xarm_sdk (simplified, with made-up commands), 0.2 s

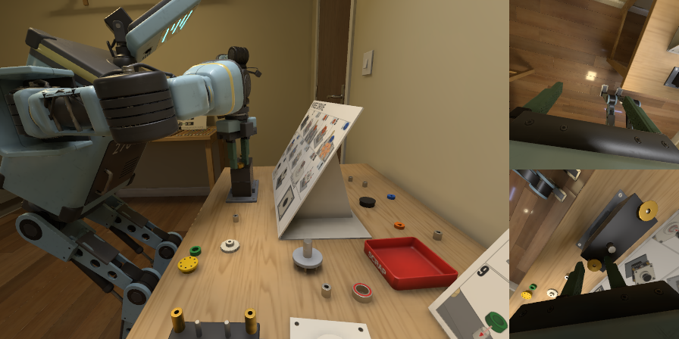R 485 -114 113, 0 0 -100, 59 81 0, 37. L 448 363 248, 0 0 -100, 0 -100 0, 110. Base. Camera 570 -757 297, -6 95 -30, 100 5 -5
right.set_servo_cartesian([485.0, -114.1, 113.5, -179.9, -0.2, 143.8])
right.set_gripper_position(286)
left.set_servo_cartesian([447.6, 362.7, 247.6, 179.9, 0.0, 0.0])
left.set_gripper_position(850)
base.move(0.0, 0.0, 0.0)

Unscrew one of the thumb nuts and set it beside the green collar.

right.set_servo_cartesian([484.9, -114.2, 113.4, -179.9, -0.2, 128.9])
